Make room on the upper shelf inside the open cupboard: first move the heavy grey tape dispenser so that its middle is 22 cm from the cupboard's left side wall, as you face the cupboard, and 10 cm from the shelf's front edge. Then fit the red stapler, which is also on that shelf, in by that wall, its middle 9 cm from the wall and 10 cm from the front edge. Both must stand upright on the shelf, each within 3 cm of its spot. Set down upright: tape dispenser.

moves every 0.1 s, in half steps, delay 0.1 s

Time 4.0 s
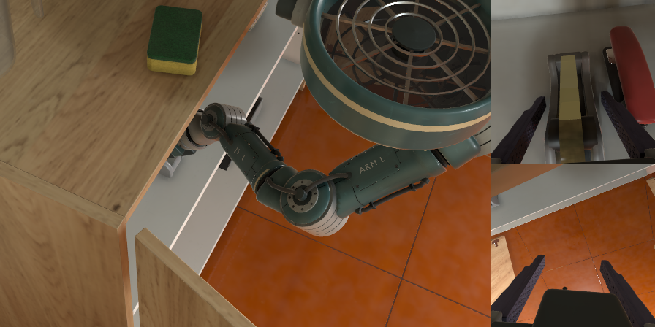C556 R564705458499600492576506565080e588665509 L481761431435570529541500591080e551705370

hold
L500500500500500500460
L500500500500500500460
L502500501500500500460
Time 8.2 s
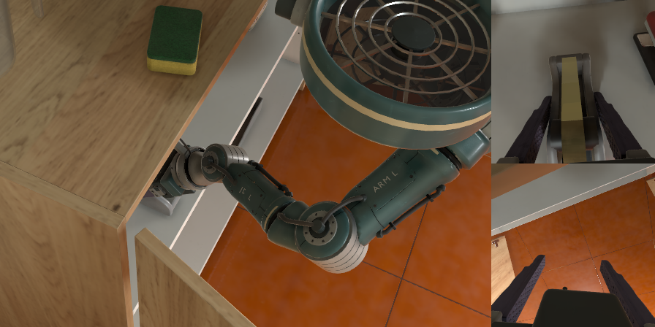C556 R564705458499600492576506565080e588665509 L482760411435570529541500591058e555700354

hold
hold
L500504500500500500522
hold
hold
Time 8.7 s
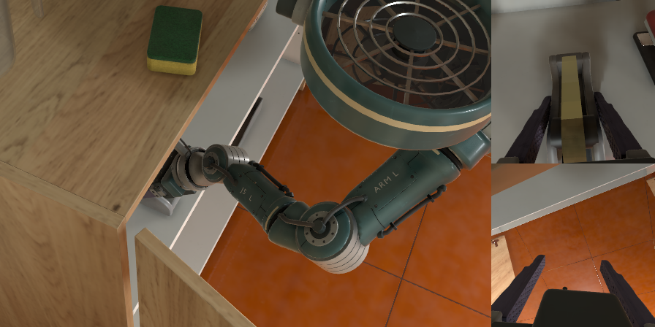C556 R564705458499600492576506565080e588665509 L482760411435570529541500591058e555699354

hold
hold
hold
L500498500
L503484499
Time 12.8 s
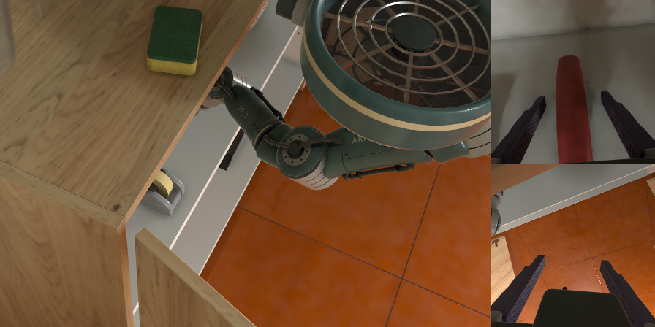C556 R564705458499600492576506565080e588665509 L479760454429563532541500591080e551706390

L500500500500500500460
hold
L500500500500500500460
L500500500500500500460
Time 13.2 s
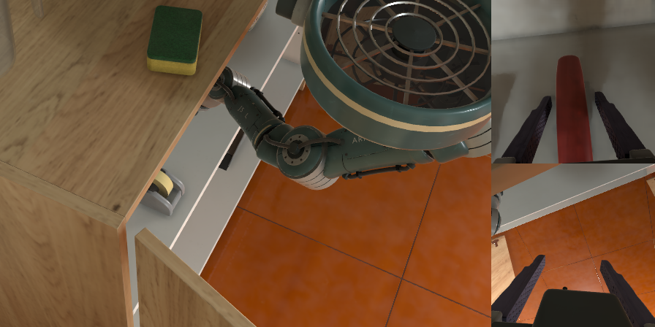C556 R564705458499600492576506565080e588665509 L479760454429563532541500591058e551706390

L500500500500500500460
L500500500500500500460
L500500500501500498465
hold
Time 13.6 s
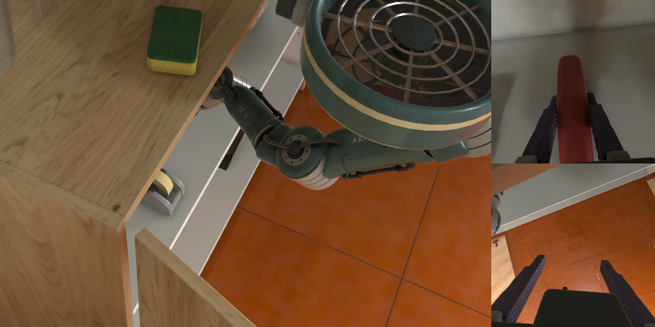C556 R564705458499600492576506565080e588665509 L479760454429563532541500591035e551706390

L501490498500500500500
L503472495
L503450483
L503432464
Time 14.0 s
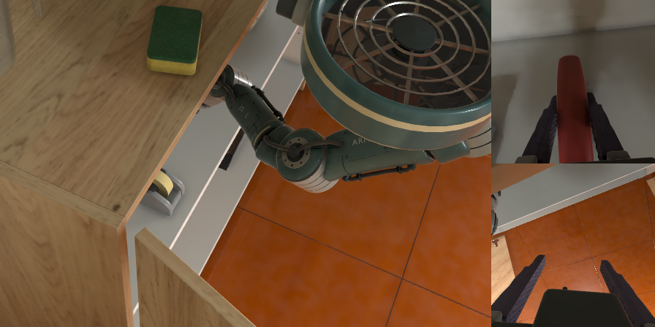C556 R564705458500600492576505565080e588665509 L480756453430563532541500591035e551706388

L502426438
L502428415500498500500
L498440398
L495454392500496500500
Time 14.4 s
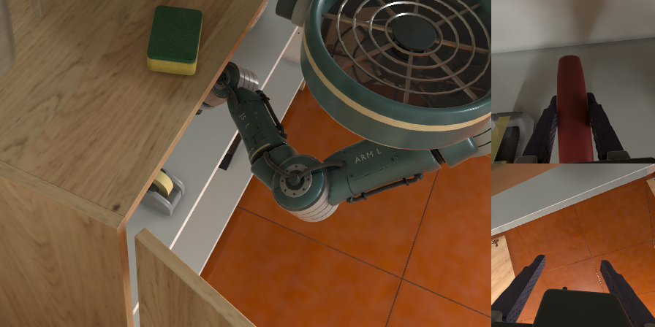C556 R564705458499600492576506565080e588665509 L481743440430563532541500591035e548702374

L492464385
L487474382500496500500
L483486380500496500500
L478496382
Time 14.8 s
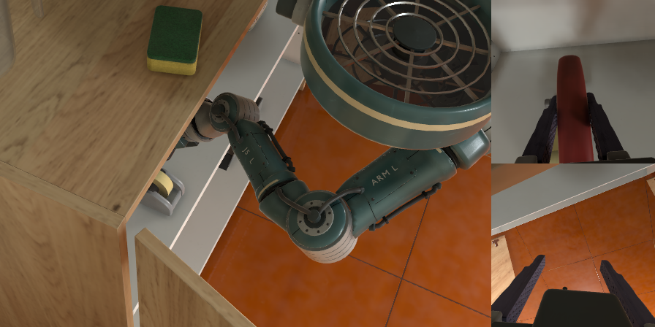C556 R564705458500600492576506565080e588665509 L479737418429563530539500592035e551694355

L476512385499496502500
L473526386499494502500
L473542397
L474552412498496499500
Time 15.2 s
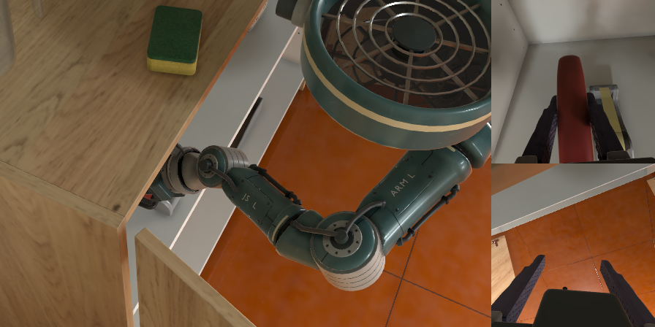C556 R564705458500600492576506565080e588665509 L474740395428563528536500593035e557687343

L478556431498496499500
L485552451
L491540472500498500500
hold
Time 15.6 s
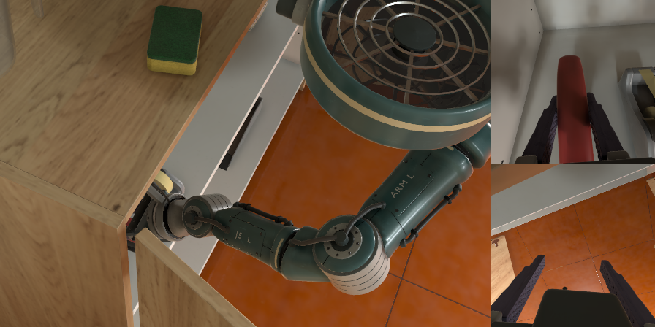C556 R564705458499600492576506565080e588665509 L471751382427563527535500594035e558688342

L498504496
hold
hold
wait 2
L498520496
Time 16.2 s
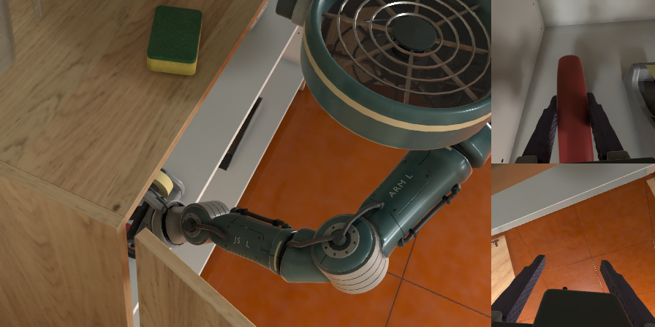C556 R564705458500600492576505565080e588665509 L470752381427563526534500594035e558689343

L496538491
L498542492
L499530495
L499516497
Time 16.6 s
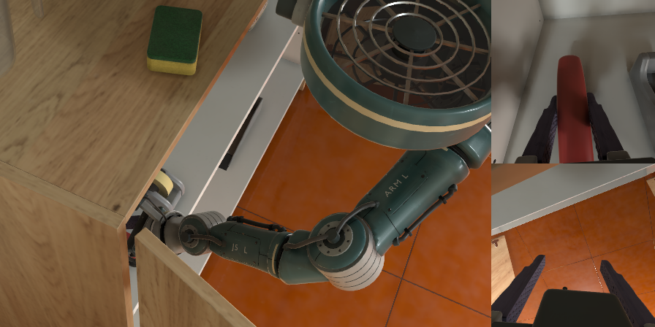C556 R564705458500600492576505565080e588665509 L470759380427563527535500594035e557692345

hold
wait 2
L500500500500500500500
hold
hold
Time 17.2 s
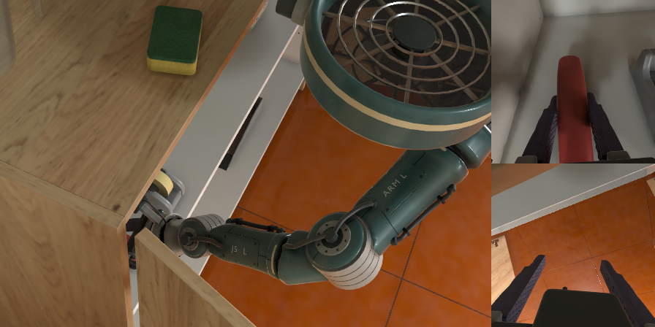C556 R564705458499600492576506565080e588665509 L470760380427563527534500594035e557693346

hold
L500500500500500500531
hold
hold
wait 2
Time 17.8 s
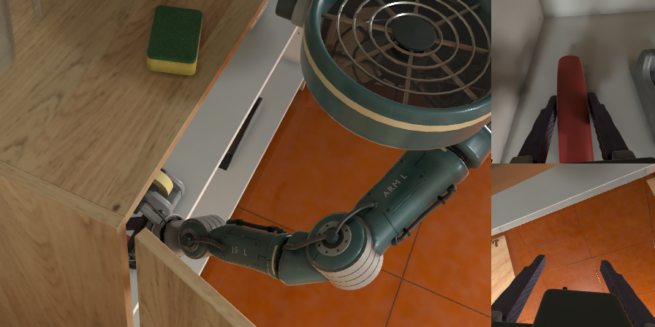C556 R564705458499600492576506565080e588665509 L470760380427563527534499594046e557693346

hold
hold
L508492498498500499500
L519478492498498499500
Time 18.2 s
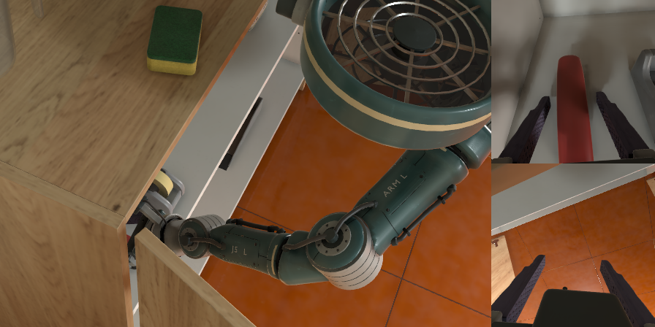C556 R564705458499600492576506565080e588665509 L470760380427563527534500594066e557693346

L533464487
L544456485500496500500
L556452485500496500500
L564452487502494501500
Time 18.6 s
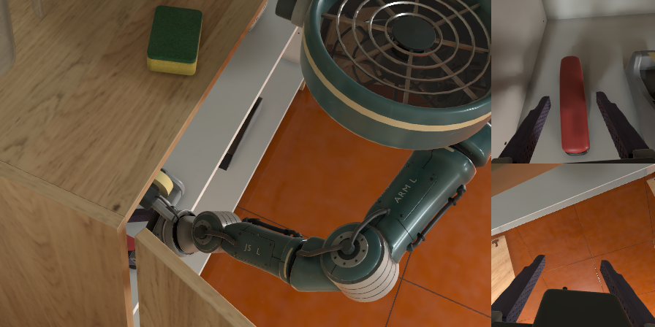C556 R564705458500600492576506565080e588665509 L476754378427564525533500594066e562688339

L566456488502494501500
L563462489500494500500
L555470491500494500500
L546476493
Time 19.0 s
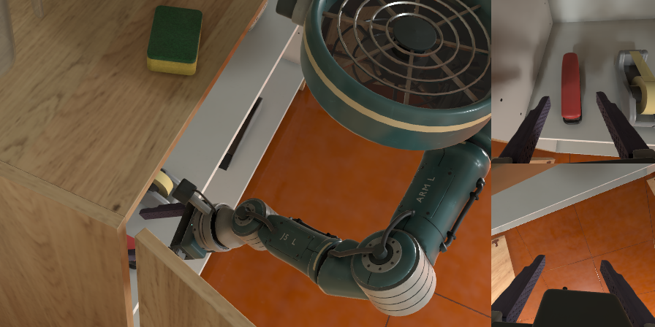C556 R564705458500600492576506565080e588665509 L488745375426563522529500596066e567676331

L531486495502496501500
hold
hold
hold
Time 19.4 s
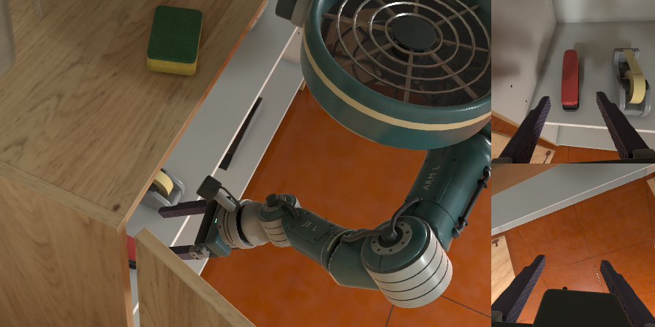C556 R564705458500600492576506565080e588665509 L495741374425562520526500597066e567667330

hold
hold
hold
hold
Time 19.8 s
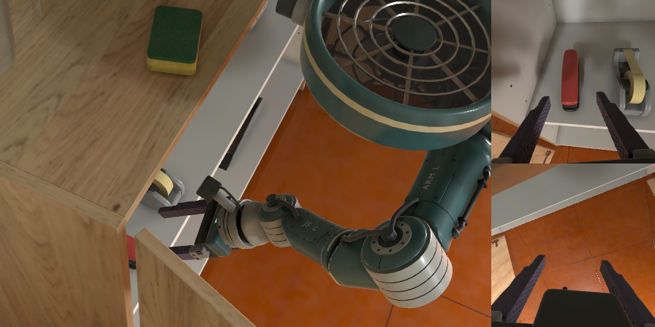C556 R564705458499600492576506565080e588665509 L495742374425562520526500597066e567667330

hold
hold
hold
hold
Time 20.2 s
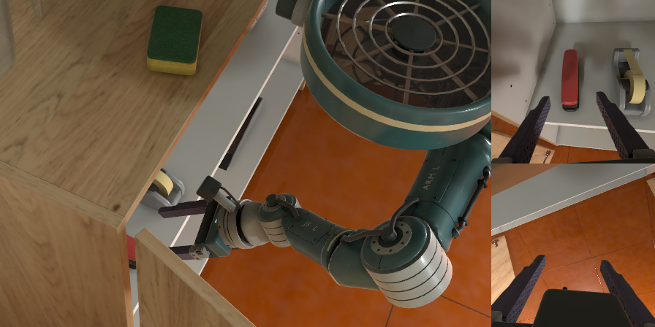C556 R564705458499600492576506565080e588665509 L495742374425562520526500597066e567668330

done
